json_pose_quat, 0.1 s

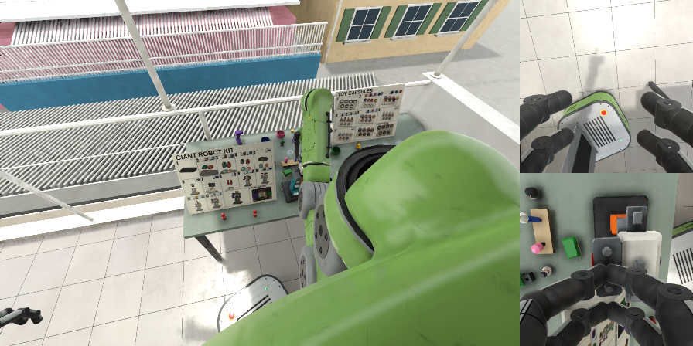R 424 -469 245, 0 0 -100, -93 38 0, 0, tips 19 -4 146, 18 5 146, -18 5 146, -18 -4 146. L 361 493 231, -1 -1 -100, 87 -50 0, 57, tips 19 36 147, 18 -37 146, -18 -37 147, -18 36 147. Base. Camera 93 -40 847, 48 -32 -82, -55 -84 0
{"right": {"position": [0.424, -0.469, 0.245], "rotation": [0.003, 0.559, -0.829, 0.000], "gripper": 0.000, "thumb": [0.019, -0.004, 0.146], "index": [0.018, 0.005, 0.146], "middle": [-0.018, 0.005, 0.146], "ring": [-0.018, -0.004, 0.146]}, "left": {"position": [0.361, 0.493, 0.231], "rotation": [0.002, 0.865, 0.502, -0.004], "gripper": 0.057, "thumb": [0.019, 0.036, 0.147], "index": [0.018, -0.037, 0.146], "middle": [-0.018, -0.037, 0.147], "ring": [-0.018, 0.036, 0.147]}, "base": [0.000, 0.000, 0.000]}

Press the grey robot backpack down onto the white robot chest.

{"right": {"position": [0.424, -0.469, 0.232], "rotation": [0.002, 0.559, -0.829, 0.002], "thumb": [0.019, 0.021, 0.129], "index": [0.018, -0.032, 0.120], "middle": [-0.018, -0.032, 0.119], "ring": [-0.018, 0.033, 0.119]}}
